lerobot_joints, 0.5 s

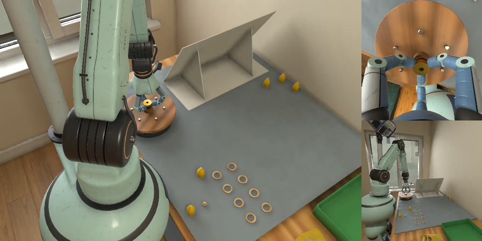R joints -51 30 134 -12 14 153, 215 276 86, 0 0 -100, 0 -100 0, 25, tips 0 -21 132, 18 9 131, -18 9 131. Torso joints 321. Base. Camera -58 -399 844, 34 56 -76, 85 -53 -1
{"j1.pos": -50.9, "j2.pos": 30.1, "j3.pos": 133.6, "j4.pos": -12.1, "j5.pos": 14.0, "j6.pos": 152.6, "grip.pos": 18, "thumb_x.pos": 0.0, "thumb_y.pos": -21.4, "thumb_z.pos": 131.5, "index_x.pos": 17.8, "index_y.pos": 9.4, "index_z.pos": 131.4, "middle_x.pos": -17.7, "middle_y.pos": 9.3, "middle_z.pos": 131.3, "t1.pos": 321.2, "forward.pos": 0.0, "left.pos": 0.0, "turn_left.pos": 0.0}

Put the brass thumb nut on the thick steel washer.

{"j1.pos": -50.9, "j2.pos": 30.2, "j3.pos": 133.6, "j4.pos": -12.1, "j5.pos": 13.9, "j6.pos": 150.0, "grip.pos": 29, "thumb_x.pos": 0.0, "thumb_y.pos": -28.5, "thumb_z.pos": 132.6, "index_x.pos": 25.4, "index_y.pos": 13.9, "index_z.pos": 132.5, "middle_x.pos": -24.3, "middle_y.pos": 14.0, "middle_z.pos": 132.4, "t1.pos": 321.2, "forward.pos": 0.0, "left.pos": 0.0, "turn_left.pos": 0.0}
